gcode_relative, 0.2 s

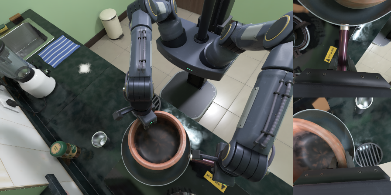R 611 113 197, 18 2 -98, -26 -96 -7, 21. L 561 407 167, 1 0 -100, -93 -38 -1, 25. Camera 683 299 776, -26 -39 -88, -65 75 -14

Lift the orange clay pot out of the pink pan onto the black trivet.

T1 G91 G1 X-0.3 Y-0.9 Z29.3 A0.0 B0.0 C0.0 S0.0
T2 G91 G1 X0.0 Y0.0 Z0.0 A0.0 B0.0 C0.0 S0.0
